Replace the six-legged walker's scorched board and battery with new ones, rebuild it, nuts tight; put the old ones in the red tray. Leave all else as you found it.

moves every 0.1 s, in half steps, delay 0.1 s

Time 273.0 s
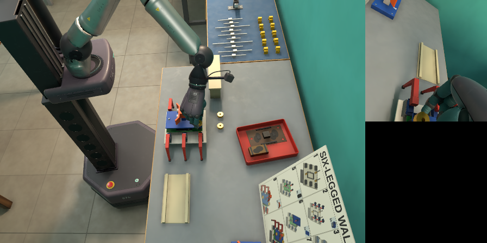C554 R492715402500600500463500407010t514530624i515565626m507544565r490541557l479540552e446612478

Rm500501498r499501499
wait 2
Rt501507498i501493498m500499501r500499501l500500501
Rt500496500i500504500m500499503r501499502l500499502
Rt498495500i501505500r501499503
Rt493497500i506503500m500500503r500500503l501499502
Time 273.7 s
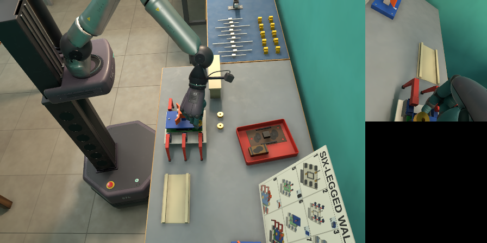C554 R492715402500600500463500407012t514528624i515566626m507544565r490541558l478540553e446612478

Rt488502500i512498500m500500502l501500502
Rt486507500i514493500m500500502r500500502
Rt490509500i510492500m500500502
Rt498509500i502491499l500500501
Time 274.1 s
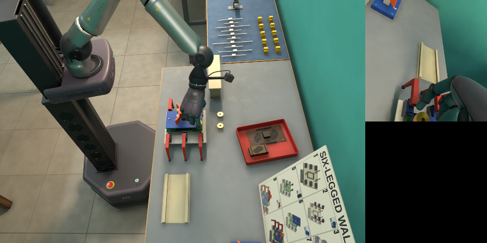C554 R492714402500600500463500407010t501529624i529564626m507544567r490540561l479540555e446612478

Rt506511499i495489498r500500501
Rt510512499i493488497m500500501
Rt511507500i495492498r500500501l500500501
Ri495493497m500500501
Rt512507499i495493497
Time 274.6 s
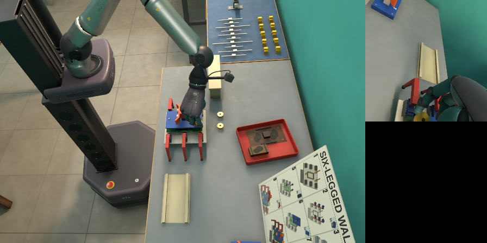C554 R492714402500600500463500407000t501537624i528558626m507544569r491540562l479540556e446612478

Rt512507498i494493496
Rt514507497i494492496r500500501
Rt514508497i493491496
Rt515509497i494491497m500500501
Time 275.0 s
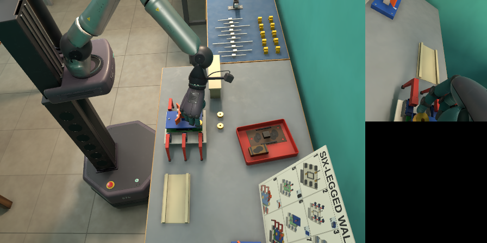C554 R491715402500600500463500407003t503534624i523561625m507544569r491540563l479540556e446612478

Rt515510497i495490497
Ri497490497
Rt511497501i497503500
Rt508495501i498505500
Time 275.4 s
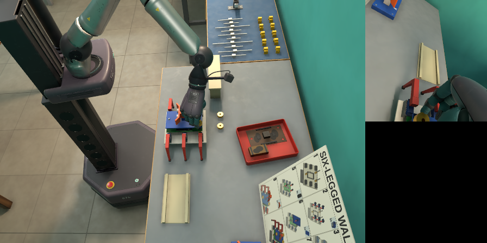C554 R492715402500600500463500407007t508531624i516563626m507544570r491540563l479540556e446612478

Rt507494501i498506500
Rt499497500i503503500
Rt490500500i509500500
Rt485505500i515495500
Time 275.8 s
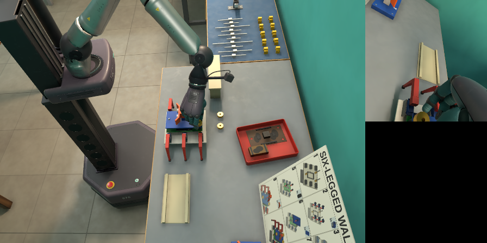C554 R492714402500600500463500407016t513526624i516569626m507544570r491540563l479540556e446612478

Rt486508500i514493500
Rt494509499i507492499
Rt503511499i498490498
Rt509513499i493487497
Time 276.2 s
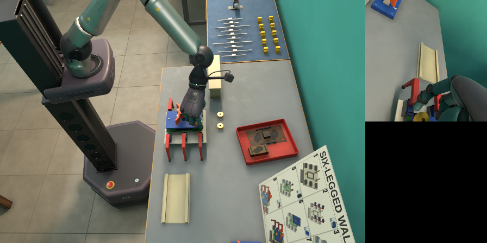C554 R492714402500600500463500407004t499534624i531561625m507544570r491540563l479540556e446612478

Rt511508500
Ri495492498
Rt511506499i495493497
Rt512507498i494493496
Rt513507497i494492496
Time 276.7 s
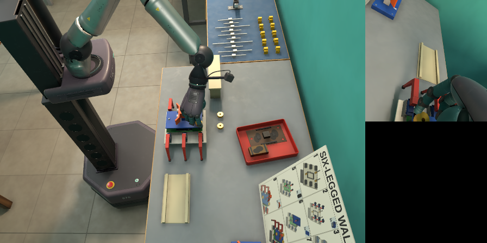C554 R492714402500600500463500407000t501536624i527558626m507544570r491540563l479540556e446612478

Rt514508497i493492496
Rt515509497i494491496
Ri494491497
Rt515510497
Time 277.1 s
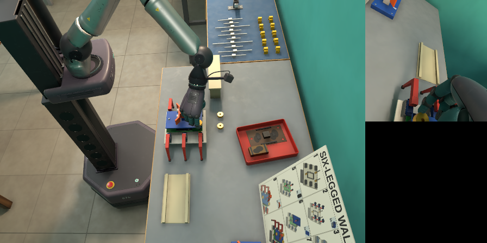C554 R491715402500600500463500407004t504533623i521561625m507544570r491540563l479540556e446612478

Rt511511497
Rt508506498i499494498
Rt508498501i498502500
Rt508494501i498506500
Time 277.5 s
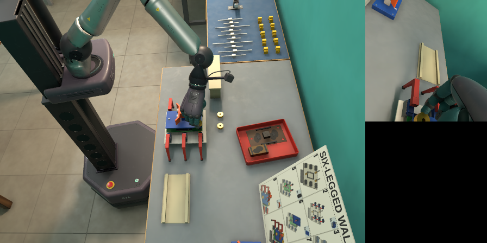C554 R492715402500600500463500407008t508531623i516563625m507544570r491540563l479540556e446612478

hold
hold
Rt500498500i501502500
Rt499499500
Rt500501500i500499500
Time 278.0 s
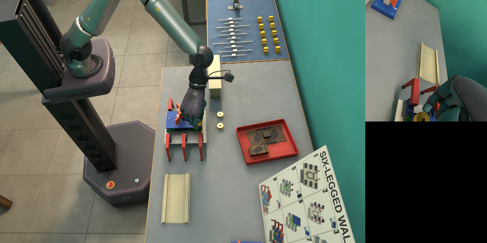C554 R492714402500600500463500407017t515525624i515570626m507544570r491540563l479540556e446612478

Rt500500501i499499500m500500502r500500502l500500501
Rt500499500i500499500m499500502r499500502l500500502
Rt500499500m499500502
R500488500t500497500i500502500m499500502r500500502
R502472500500498500500m500500502r500500501l500499501
R515466508500488500500t500498500
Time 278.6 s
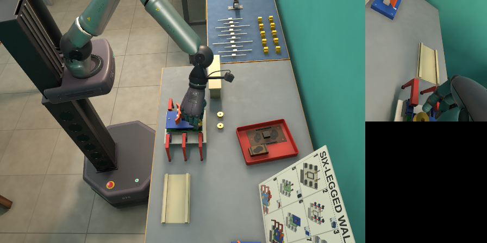C554 R492714402500600500463500407018t515524625i515570626m506544573r490540566l478540558e446612478

R533476520500474500500
R549494532500464500500l501500501
R557510537500458500500
R560530539500456500500
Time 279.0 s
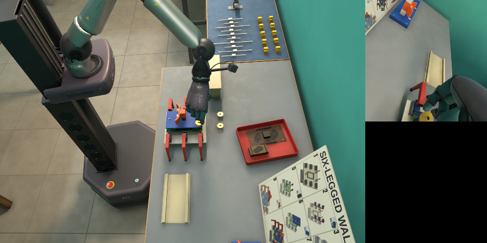C554 R498710406500600500478500403020t515522625i515571626m506544574r490540566l479539559e443610479

R560550539500456500500
R553570535500460500500
R544586531500466500500
R531588520500478498500
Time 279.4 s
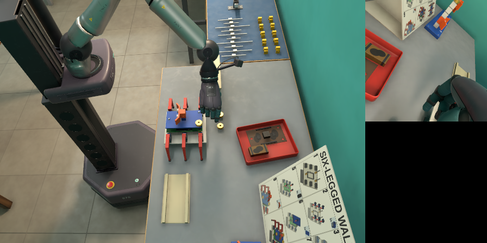C554 R508718412499600500501500400020t515522625i515571626m506544574r490540566l479539560e446613480

R517578510500488498500
R506552503500494498500
R500526500
hold
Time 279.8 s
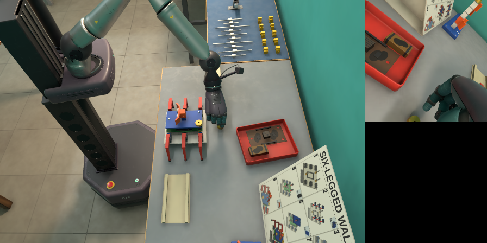C554 R512732414500600500512500401020t515522625i515571626m506544574r490540566l479539560e453622482

hold
hold
R496512499
R494526499
R494534499
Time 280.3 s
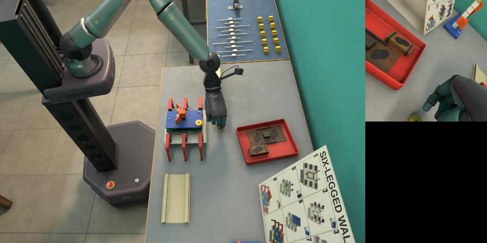C554 R512733414500600500512500401020t515522625i515571626m506544574r490540566l479539560e453623482

R496532499
R498520498
hold
hold
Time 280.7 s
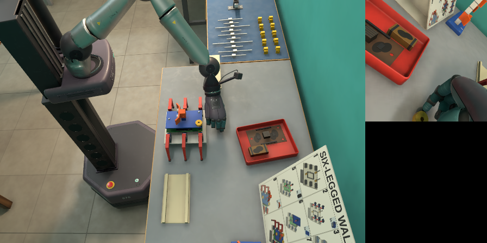C554 R512739414500600500512500401020t515522625i515571626m506544574r490540566l479539560e455626482

hold
Rt500506500i500494500
hold
Ri500494500
Rt500505500i500493500
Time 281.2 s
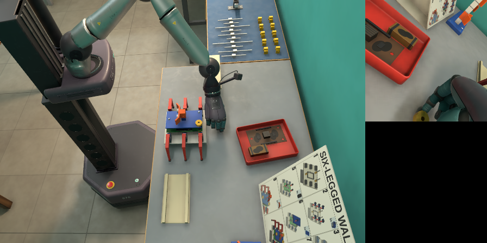C554 R511739414500600500512500401014t515526625i515567626m506544574r490540566l479539560e455627482

Rt500504500i501493500
Rt500500499i500497499
Rt500505499i501494498l500500499
Rt501510497i501490497m500500497r500500497l500500497
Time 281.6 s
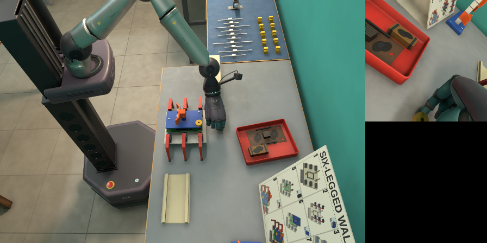C554 R511739414500600500512500401010t515529625i515564627m506544574r490540566l479539560e455627482

Rt501514496i502489496
Rm500500497r500500497
Ri502488497m500500497r500500497l501501498
Rm500500497l501501498
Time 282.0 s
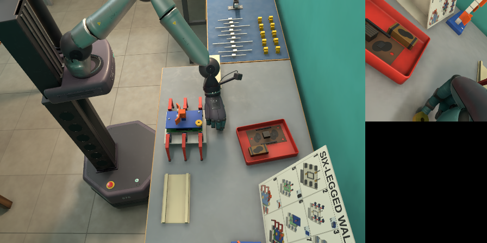C554 R511739414500600500512500401009t515530624i515563625m506544571r490540563l479539557e455627482

Rm500500497r500500497l501501498
R500492498t502511497i502487496m500500497r500500497l500500498
R500484498
R498468498m500500497r500501497l500500498e489476491
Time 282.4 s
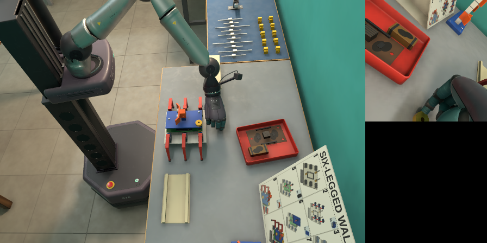C554 R511739414500600500512500401009t515530624i515563626m506544568r490540561l479540555e455627482

R494452499
R484432500m500500497l500501498
R474418499
R456404502m500501498r500501499
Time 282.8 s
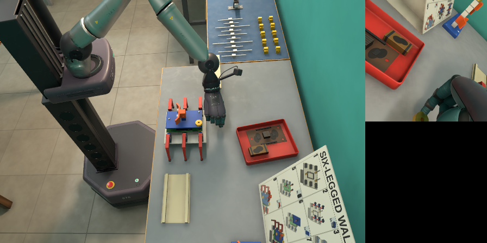C554 R511732414500600500512500401009t515529624i516562626m507544565r490541557l479541552e452621481

R440400502
R430412503
R428432505r499501499
R438466504
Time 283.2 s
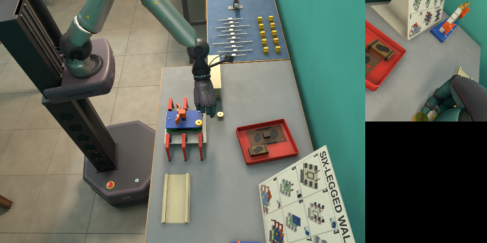C554 R503717414500600500512500401009t515529624i516562626m507545563r490542557l478541551e440607483

R454492502
R474506501
hold
R494500499
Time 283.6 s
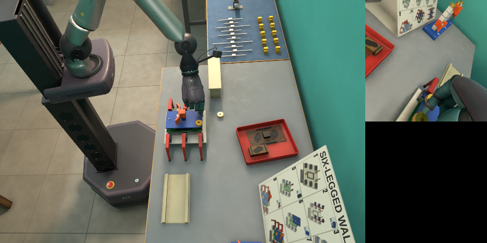C554 R493711415500600500512500401009t515529624i516562626m507545563r490542556l478541551e434602484

hold
hold
R496500499498502498500
R494500501
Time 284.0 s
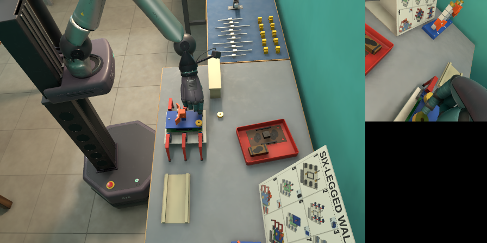C554 R492712415500600500512500401009t515529624i516562626m507545563r490542556l478541551e434602484

R492502501496500499500
R494504501
R496506499
R498506498
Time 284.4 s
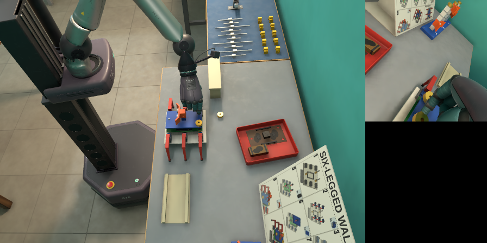C554 R492712415501600498511498401009t515529624i516562626m507545563r490542556l478541551e434602486

R498506498
R498506498500502500500
R496504501500514500500
R496502501500528500500
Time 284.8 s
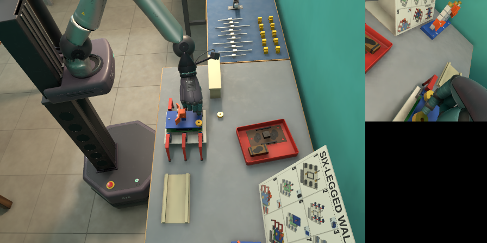C554 R491713415501600497512497401009t515529624i516562626m507545563r490542556l478541551e435603486

R496500499500538500500e516516502
R496500499500540500500
R496498499502540500500
R496498499500540500500
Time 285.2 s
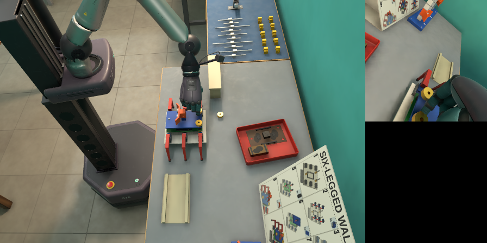C554 R491714415500600497492497400010t516529624i516562626m507545563r490542556l478541551e438606487

R496500499500540500500
R496498501500538500500
R496498499500528500500
hold
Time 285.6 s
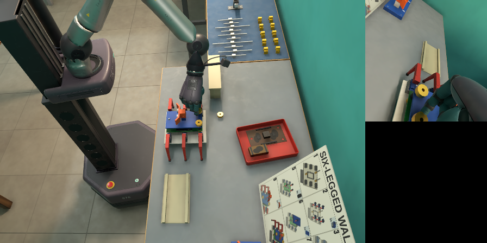C554 R491714416500600497468497405010t516529624i516562626m507545563r490542556l478541551e441610488

hold
hold
R498500500t501509498i501492497
R500500502502498502500t500503499i500497499
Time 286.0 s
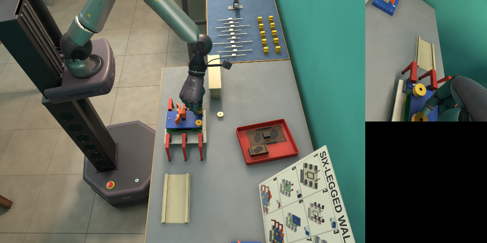C554 R491714416500600497462497408010t516528624i516562626m507545563r490542556l478541551e442611487

R503500508505498505500t500499500i500501500
R508500517507500509500t500497500i500503500
R516502528510500513500t500494500i500504500
R519504538510500513500t500484500i500516499m500499505r500500503l500499502
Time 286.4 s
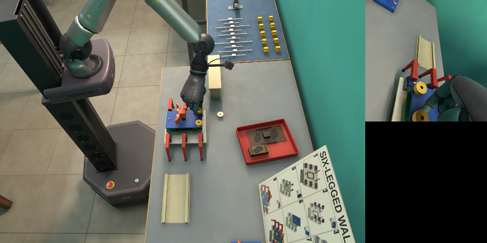C554 R492714417496600500462498408015t516527624i516568626m507545563r490542556l478541551e443611487

R510504547507498509500t499474500i500527497m500499506r500499504l500498505
R499504553t499477500i500527496m500500506r500498507l500499504
R492502547i500520497m500500506r500500504
R492500533t500495500m500499505r500500503l501500502
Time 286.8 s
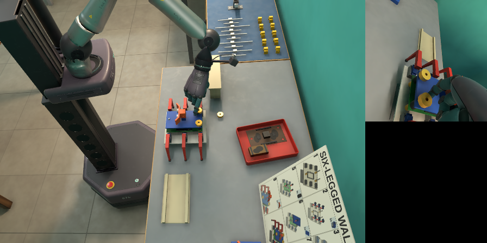C554 R493714425491600503462500407055t515502624i515600623m507544569r490541562l478540555e444612487

R499498522i500497501m500499504r500500502
R506498515i500490503r500500502
R511498511i500490503r500500502l500500502
R519498504i500489503
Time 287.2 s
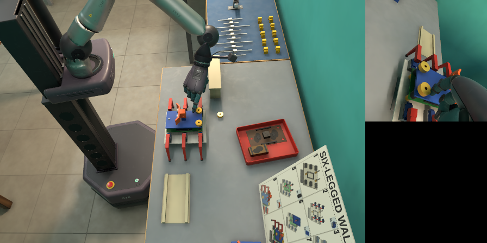C554 R493714429491600503462500407059t515499625i515603623m507543574r490541564l479540557e442612490

R528500494i501492502
R538500485i503492501r500499501l501500501
R538500479
R535502471i505499500
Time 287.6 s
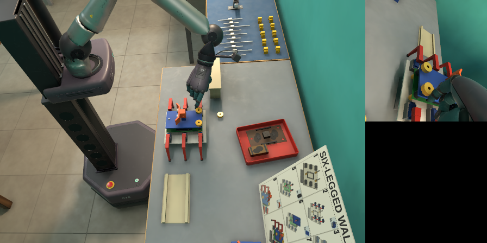C554 R497714430490599504461499408051t515499625i512588626m507543574r490541566l479540559e445614489

R512502468i504504500
R496498472i502507500
R487498479i500505500
R484500488i499505499
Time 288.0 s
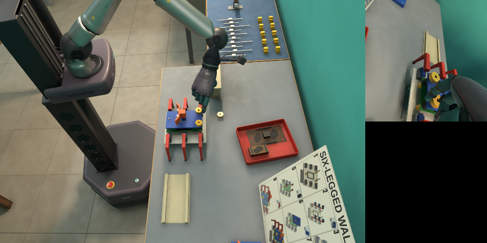C554 R500714425491599504462500407052t515499625i518590626m507543574r490540566l479540559e447616487

R478500499i499505499
R469498506i498503499
R463498513
R462500519
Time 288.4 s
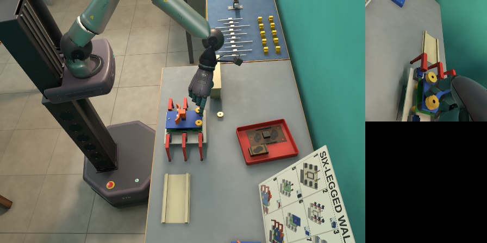C554 R497714424491600504463500407057t515499625i519599625m507543574r490540566l479540559e445614487

R475500525
R488500528i496493501
R499500524i497492502
R508500517i498494501
